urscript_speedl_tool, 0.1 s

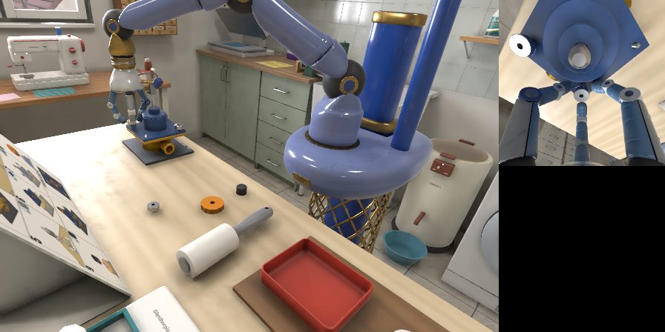R -325 324 837, 0 100 0, -58 0 -82, 36, tips 0 -26 146, 23 13 146, -22 13 147. Base. Camera 410, 3 48 88, 100 -6 0

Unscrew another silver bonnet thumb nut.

speedl(in_tool([0.014, -0.048, 0.001, 0.00, 0.00, 0.00]), a=5)
rq_move(190)
set_thumb([0.000, 0.000, 0.000])
set_index([0.000, 0.000, 0.000])
set_middle([0.000, 0.000, 0.000])
set_base([0.000, 0.000, 0.00])
